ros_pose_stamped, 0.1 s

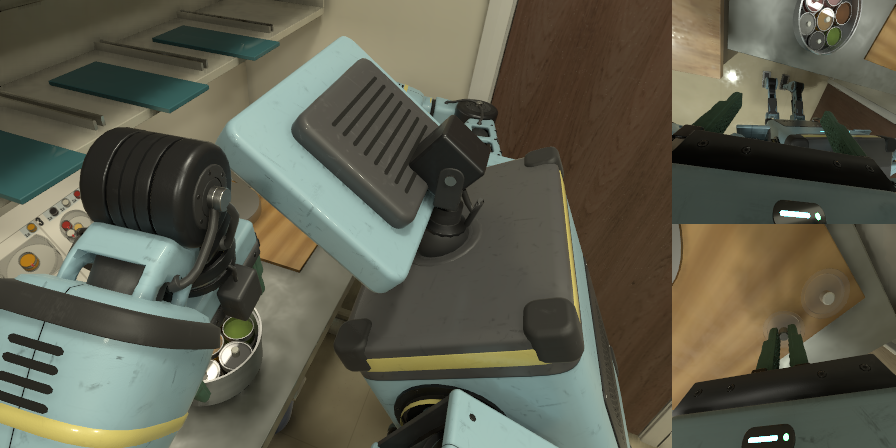R 421 -581 899, 0 0 -100, -56 -83 0, 13. L 309 218 1206, 0 -21 -98, -2 -98 21, 110. Base. Camera 129 464 1582, 22 -75 -63, -95 -31 4
right_pose: {position: {x: 0.4212, y: -0.5807, z: 0.8991}, orientation: {x: 0.955, y: -0.296, z: 0.000, w: 0.001}}
right_gripper: {position: 0.0126}
left_pose: {position: {x: 0.3086, y: 0.2179, z: 1.2060}, orientation: {x: 0.994, y: -0.009, z: 0.003, w: 0.106}}
left_gripper: {position: 0.1100}
base: {forward: 0.0000, left: 0.0000, turn_left: 0.000}

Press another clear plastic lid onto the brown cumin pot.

right_pose: {position: {x: 0.4202, y: -0.5807, z: 0.9201}, orientation: {x: 0.955, y: -0.296, z: 0.001, w: 0.001}}
right_gripper: {position: 0.0066}
left_pose: {position: {x: 0.3083, y: 0.2181, z: 1.2059}, orientation: {x: 0.994, y: -0.009, z: 0.003, w: 0.106}}
base: {forward: -0.0001, left: -0.0001, turn_left: 0.000}
